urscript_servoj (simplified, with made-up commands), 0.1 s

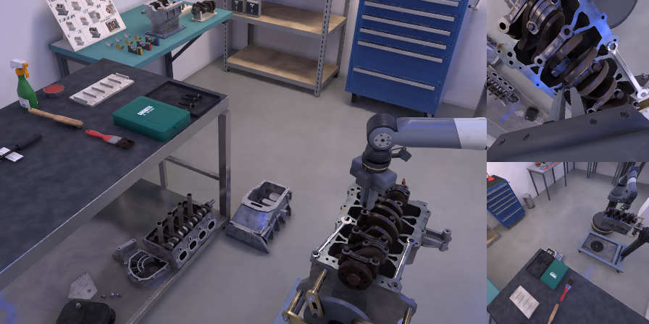R joints -16 55 41 0 85 -46, 646 166 1032, -1 -1 -100, -88 47 1, 13. Torso joints 530. Base. Camera 535 1169 1864, 34 -73 -60, -90 -44 2
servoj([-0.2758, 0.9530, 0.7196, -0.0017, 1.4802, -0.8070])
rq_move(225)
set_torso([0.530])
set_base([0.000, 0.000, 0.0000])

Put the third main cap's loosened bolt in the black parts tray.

servoj([-0.2758, 0.9494, 0.7150, -0.0034, 1.4799, -1.2866])
rq_move(255)
set_base([0.000, 0.000, 0.0002])
